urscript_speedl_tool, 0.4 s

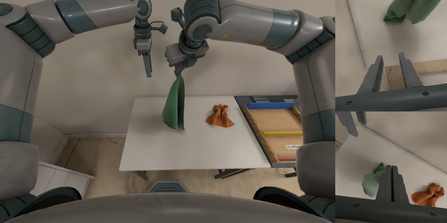R 45 287 445, -11 85 51, 93 -10 36, 2. L -97 339 524, 1 100 0, 2 0 -100, 36. Base. Head 0 52. Camera 715, 0 79 61, 100 0 0

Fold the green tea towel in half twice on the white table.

speedl(in_tool([0.026, -0.013, -0.016, -0.16, 0.24, 0.36]), a=5) # right
rq_move(254) # right
speedl(in_tool([-0.161, 0.041, 0.032, 0.00, 0.27, 0.00]), a=5) # left
rq_move(183) # left
set_base([0.000, 0.000, 0.000])
set_head([0.00, 0.00])
